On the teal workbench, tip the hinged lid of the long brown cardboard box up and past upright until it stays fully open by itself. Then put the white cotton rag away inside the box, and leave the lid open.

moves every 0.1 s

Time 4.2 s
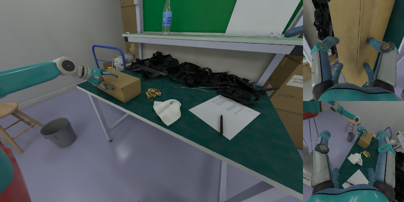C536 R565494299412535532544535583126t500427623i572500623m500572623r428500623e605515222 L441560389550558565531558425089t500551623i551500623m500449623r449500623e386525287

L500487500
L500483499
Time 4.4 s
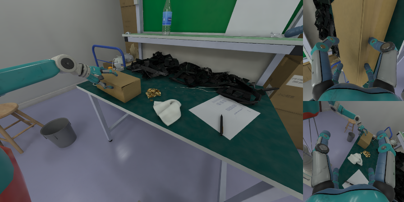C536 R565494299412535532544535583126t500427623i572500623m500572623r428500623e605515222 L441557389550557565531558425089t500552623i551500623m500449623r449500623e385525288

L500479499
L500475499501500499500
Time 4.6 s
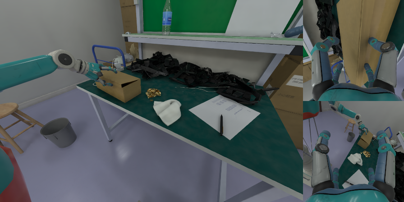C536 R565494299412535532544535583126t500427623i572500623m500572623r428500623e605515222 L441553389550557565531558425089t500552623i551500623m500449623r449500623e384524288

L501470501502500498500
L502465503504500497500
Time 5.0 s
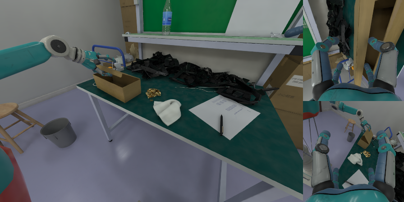C536 R565494299412535532544535583126t500427623i572500623m500572623r428500623e605515222 L443538391553552568534560428089t500551623i551500623m500449623r449500623e382521290

L510465512505500496500
L512467514505500496500
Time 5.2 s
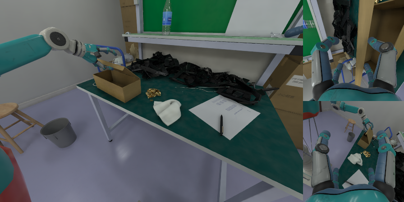C536 R565494299412535532544535583126t500427623i572500623m500572623r428500623e605515222 L445531394554547570535562430089t500551624i551500623m500449623r449500623e383520292

L512473514504500497500
L510481512504500498500t500500499
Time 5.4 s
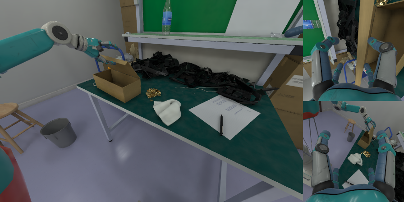C536 R565494299412535532544535583126t500427623i572500623m500572623r428500623e605515222 L448526397555544571537563432088t500551624i551500623m500449623r449500623e385519296

L505495506
L501507502501500499500
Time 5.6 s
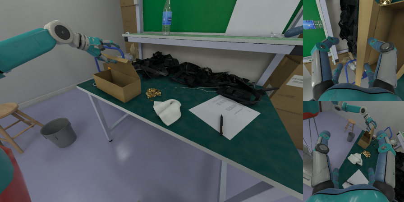C536 R565494299412535532544535583126t500427623i572500623m500572623r428500623e605515222 L449526398555543571537564433088t500551623i551500623m500449623r449500623e386519297

L506506508
L514500518500500500500
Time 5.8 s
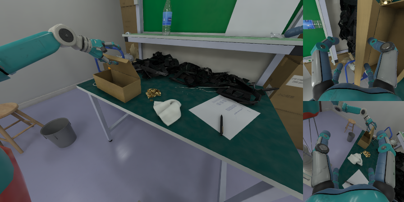C536 R565494299412535532544535583126t500427623i572500623m500572623r428500623e605515222 L451527401556542572537564433088t500551623i551500623m500449623r449500623e388520298

L519492524499500501500
L520486525497500502500
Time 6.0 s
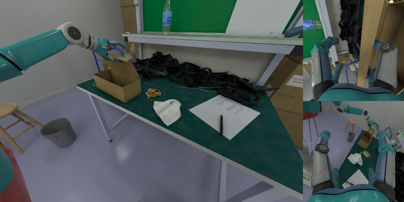C536 R565494299412535532544535583126t500427623i572500623m500572623r428500623e605515222 L455525406555544571537564432089t500551623i551500623m500449623r449500623e392519303

L520484525497500502500
L519487524497500502500
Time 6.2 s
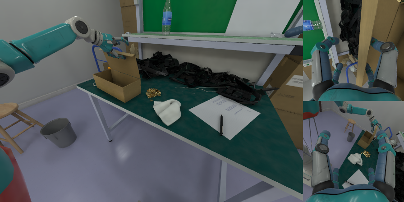C536 R565494299412535532544535583126t500427623i572500623m500572623r428500623e605515222 L460523412555546570536563431089t500551623i551500623m500449623r449500623e397517310

L517491521497500502500
L514495517498500502500
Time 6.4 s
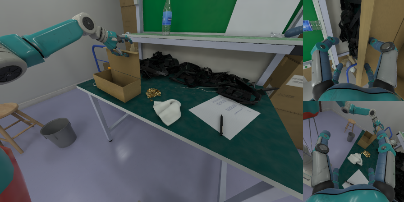C536 R565494299412535532544535583126t500427623i572500623m500572623r428500623e605515222 L463521416554549569535562429089t500551623i551500623m500449623r449500623e402514316

L511497513499500502500
L508498511499500501500
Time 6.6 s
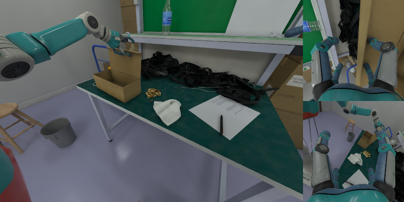C536 R565494299412535532544535583126t500427623i572500623m500572623r428500623e605515222 L465521419553550568534561429089t500551623i551500623m500449623r449500623e406512319

L505498506
hold
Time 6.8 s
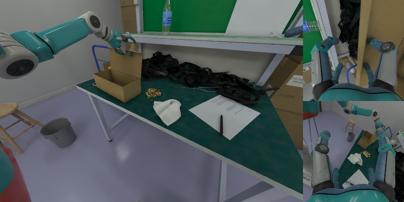C536 R565494299412535532544535583126t500427623i572500623m500572623r428500623e604515222 L466521420553550568534561428089t500551623i551500623m500449623r449500623e408512320

hold
hold
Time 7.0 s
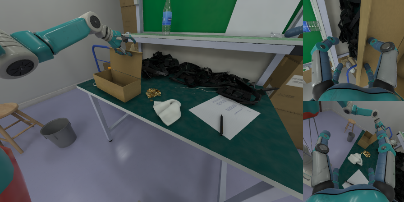C536 R565494299412535532544535583126t500427623i572500623m500572623r428500623e605515222 L466521420553550568534561428089t500551623i551500623m500449623r449500623e408512320

hold
L498499486500502500500t500505501i505500500m500495500r496500500
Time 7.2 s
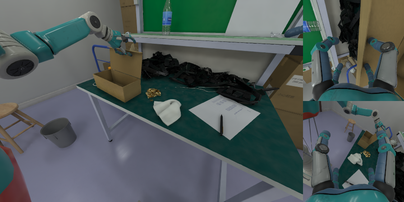C536 R565494299412535532544535583126t500427623i572500623m500572623r428500623e605515222 L466521420553550568534561428089t500551623i551500623m500449623r449500623e408512320

L497500470500503501500t500513501i513500500m500487500r487500500
L497501458500504501500t500521500i521500500m500479500r479500500
